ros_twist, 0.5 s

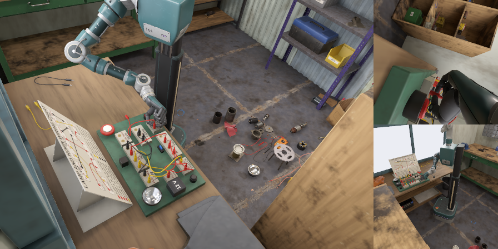R 375 176 836, 88 25 -39, -28 96 0, 0, tips 19 35 106, 19 56 108, 6 45 63, -10 43 56, -22 42 51. Base. Camera 1112 546 1791, -64 -19 -74, -43 89 14

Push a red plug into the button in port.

twist: {linear: {x: -0.001, y: 0.001, z: 0.005}, angular: {x: 0.00, y: 0.00, z: 0.00}}
gripper: {position: 0.000}
thumb: {thumb_x: 0.000, thumb_y: 0.000, thumb_z: 0.000}
index: {index_x: 0.000, index_y: 0.000, index_z: 0.000}
middle: {middle_x: 0.000, middle_y: 0.000, middle_z: 0.000}
ring: {ring_x: 0.000, ring_y: 0.000, ring_z: 0.000}
little: {little_x: 0.000, little_y: 0.000, little_z: 0.000}
cmd_vel: {linear: {x: 0.000, y: 0.000}, angular: {z: 0.000}}
